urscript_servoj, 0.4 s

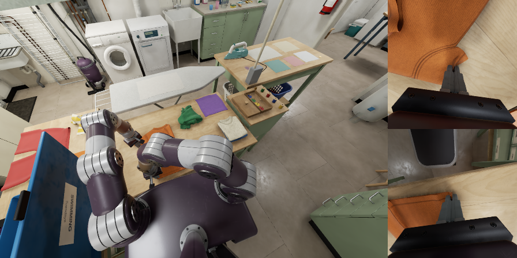R joints -58 39 56 63 -1 21 51, 269 141 814, 1 0 -100, -12 99 0, 4. L joints 6 67 9 78 0 25 30, 516 237 814, 0 0 -100, -59 81 0, 4. Torso joints 780. Base. Camera 9 -19 1643, 53 -16 -83, -29 -96 0
servoj([-1.0086, 0.6862, 0.9743, 1.1038, -0.0103, 0.3705, 0.8980]) # right
rq_move(245) # right
servoj([0.1033, 1.1759, 0.1578, 1.3625, 0.0050, 0.4412, 0.5216]) # left
rq_move(244) # left
set_torso([0.780])
set_base([0.000, 0.000, 0.0000])

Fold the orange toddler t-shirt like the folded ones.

servoj([-1.0054, 0.6597, 0.9812, 1.1263, -0.0147, 0.3717, 0.8988]) # right
rq_move(249) # right
servoj([0.0908, 1.1448, 0.1542, 1.3806, -0.0003, 0.4660, 0.5259]) # left
rq_move(252) # left
set_base([0.000, 0.000, -0.0001])
